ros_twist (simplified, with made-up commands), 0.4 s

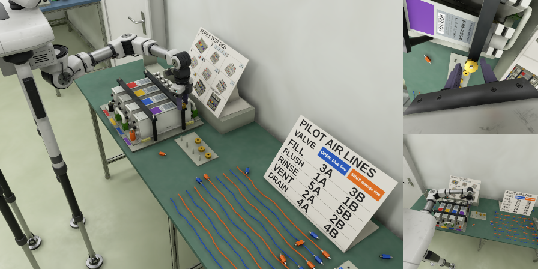R 688 -285 153, 0 1 -100, 87 50 0, 42. Base. Camera 53 -1466 1082, 41 65 -64, 85 -53 1

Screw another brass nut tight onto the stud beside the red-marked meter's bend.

twist: {linear: {x: -0.003, y: -0.004, z: 0.058}, angular: {x: 0.00, y: 0.00, z: 0.06}}
gripper: {position: 0.042}
cmd_vel: {linear: {x: 0.000, y: 0.000}, angular: {z: 0.000}}
